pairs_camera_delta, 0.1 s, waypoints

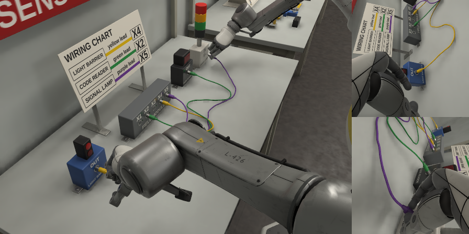R 172 -283 1445, -45 51 74, -50 54 -68, 1, tips 18 40 122, 19 65 123, 7 49 67, -12 47 60. L -130 156 669, -49 70 52, 5 62 -78, 12, tips 16 -31 122, 18 -71 124, 7 -47 80, -11 -44 71. Camera 731, 0 -78 -62

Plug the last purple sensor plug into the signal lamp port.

R: position x=+0 y=+0 z=-1 grip=-1 thumb thumb_x=+1 thumb_y=+9 thumb_z=-4 index index_x=+1 index_y=-7 index_z=-3 middle middle_x=+0 middle_y=+0 middle_z=+1 ring ring_x=+0 ring_y=+0 ring_z=+0 | L: position x=+0 y=+0 z=+0 rotation rx=+0.1 ry=+0.0 rz=-0.3 grip=-1 thumb thumb_x=+0 thumb_y=+0 thumb_z=+0 index index_x=+0 index_y=-1 index_z=+0 middle middle_x=+0 middle_y=+1 middle_z=+0 ring ring_x=+0 ring_y=+0 ring_z=+0
